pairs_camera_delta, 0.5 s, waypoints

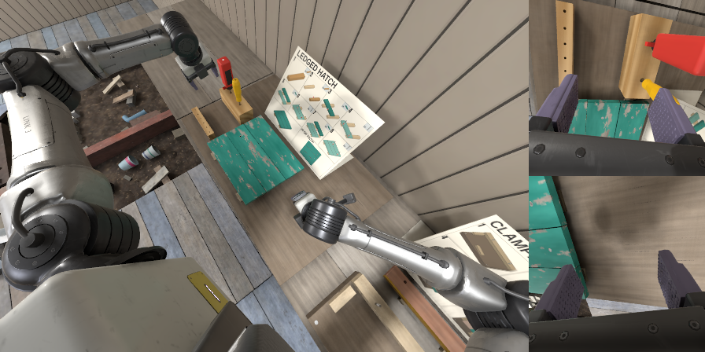R 127 101 540, 2 5 100, 56 83 -5, 83. L -219 -357 637, 2 8 100, 83 -55 3, 79. Base. Head 41 68. Camera 710, 0 -38 -93

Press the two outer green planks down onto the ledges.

R: position x=+18 y=-73 z=+83 rotation rx=+3.7 ry=-0.6 rz=-1.5 grip=-67 | L: position x=+16 y=+99 z=+58 rotation rx=-13.3 ry=-0.5 rz=+0.1 grip=-67 | base forward=+0 left=+0 turn_left=+0.0
